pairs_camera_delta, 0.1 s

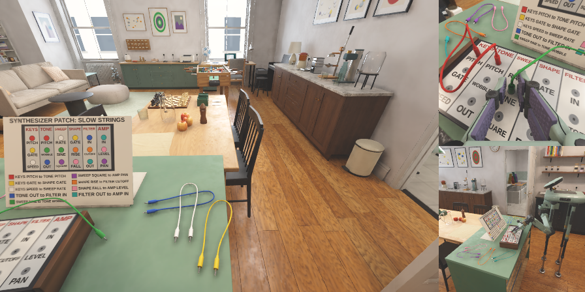R -586 230 390, -41 21 89, 85 -27 46, 19. Base. Head -1 31. Camera 489, 0 -86 -52

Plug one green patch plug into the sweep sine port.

position x=+0 y=+0 z=+0 rotation rx=+0.0 ry=+0.0 rz=+0.0 grip=+5 | base forward=+0 left=+0 turn_left=+0.0
